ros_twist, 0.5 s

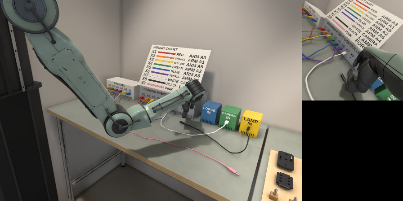R 454 520 78, -5 27 -96, -7 96 28, 21, tips 22 26 129, 23 80 130, 8 52 89, -14 48 79. Base. Camera 514 -430 493, -24 90 -36, 96 27 4

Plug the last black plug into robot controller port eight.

twist: {linear: {x: 0.067, y: -0.020, z: -0.056}, angular: {x: -0.26, y: 0.59, z: -0.78}}
gripper: {position: 0.015}
thumb: {thumb_x: 0.000, thumb_y: 0.003, thumb_z: -0.002}
index: {index_x: 0.000, index_y: -0.001, index_z: 0.000}
middle: {middle_x: 0.001, middle_y: 0.000, middle_z: 0.002}
ring: {ring_x: 0.000, ring_y: 0.000, ring_z: 0.000}
cmd_vel: {linear: {x: 0.000, y: 0.000}, angular: {z: 0.000}}
